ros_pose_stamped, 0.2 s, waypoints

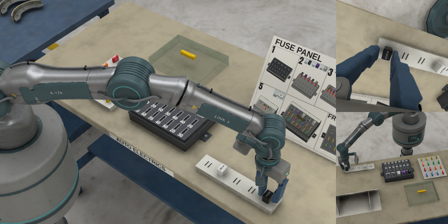R 271 -719 50, -1 1 -100, 18 98 1, 32. Base. Camera -552 -984 1221, 59 41 -70, 50 -86 -8
pose: {position: {x: 0.2712, y: -0.7190, z: 0.0501}, orientation: {x: -0.090, y: -0.996, z: -0.004, w: 0.004}}
gripper: {position: 0.0319}
base: {forward: 0.0000, left: 0.0000, turn_left: 0.000}

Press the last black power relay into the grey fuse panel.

pose: {position: {x: 0.2704, y: -0.7207, z: 0.0383}, orientation: {x: -0.094, y: -0.996, z: -0.002, w: 0.002}}
base: {forward: 0.0008, left: -0.0006, turn_left: 0.000}
